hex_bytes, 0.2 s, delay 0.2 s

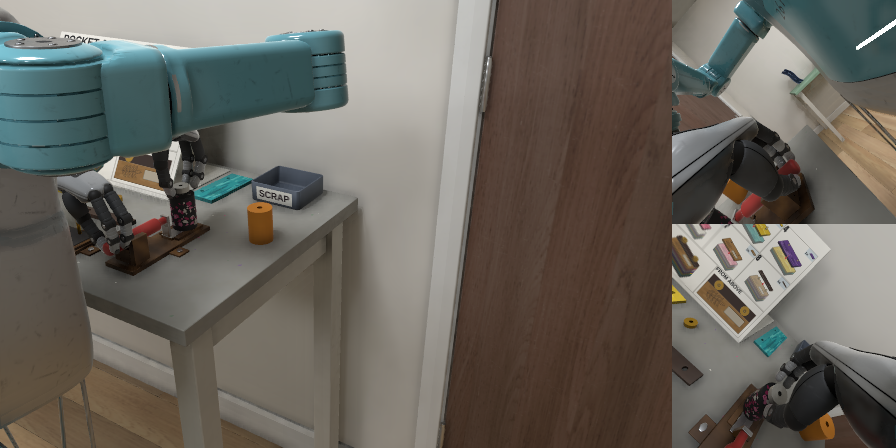R -256 386 914, -1 100 0, 43 0 90, 35, tips 16 22 124, 24 72 125, 6 72 125. L -333 427 781, 34 92 -19, -80 40 45, 18, tips 15 -31 124, 24 -63 126, 6 -64 125. Base. Camera 1277, 1 45 89, 100 -1 0

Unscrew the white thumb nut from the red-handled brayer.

8038058007E5805B4EC757F481E8008007DB8008007D2801800800800800800800F92800800800800800800800800800800800800
